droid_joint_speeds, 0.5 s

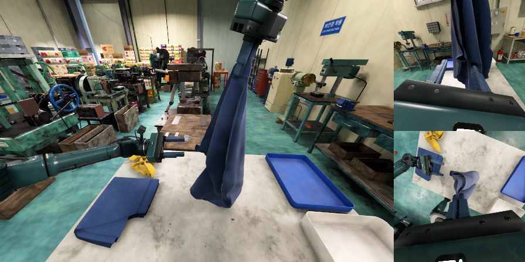R joints 145 11 -125 56 -30 93 1, 500 -72 622, 12 22 -97, 58 -80 -11, 3. L joints 77 52 -94 87 6 48 -130, 523 104 350, 13 -99 -1, -93 -12 -35, 56. Torso joints 504. Base. Head 5 30. Camera 120 8 657, 86 8 -50, 9 -100 0

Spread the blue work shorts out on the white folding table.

[0.00, 0.00, 0.00, 0.00, 0.00, 0.00, 0.00, 1.00, 0.08, -0.36, 0.00, -0.61, -0.18, 0.54, -0.03, 0.49, 0.000, 0.000, 0.000, 0.000, 0.00, 0.00]
